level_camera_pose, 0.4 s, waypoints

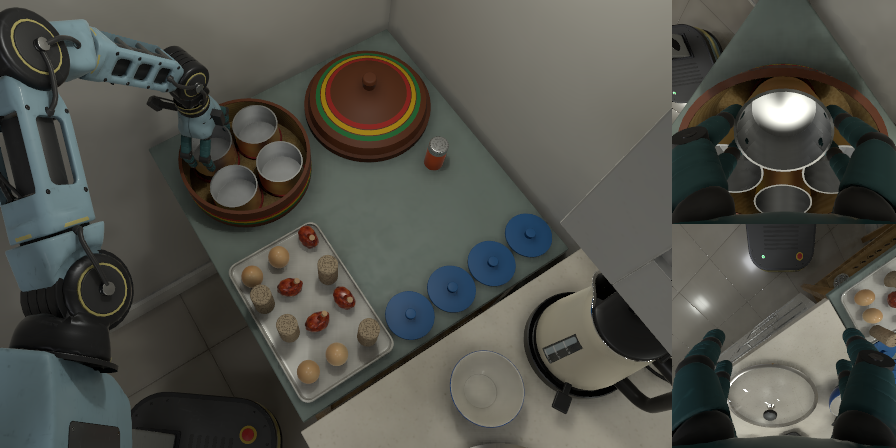R -40 799 -72, 0 100 0, 8 0 100, 112, tips 19 -66 131, 19 66 131, -19 66 131, -19 -66 131. L -251 970 570, 0 100 -1, 23 1 97, 77, tips 19 47 131, 19 -47 131, -19 -47 131, -19 46 131. Base. Camera 1898, 0 93 38, 100 0 0
R490700232500600500508500600112t500500500i500500500m500500500r500500500 L437742393500600499523501597077t500500500i500500500m500500500r500500500 B500500500

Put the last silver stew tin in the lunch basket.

L437747392500600500523500597063t499487500i501521499m501522499r501480499
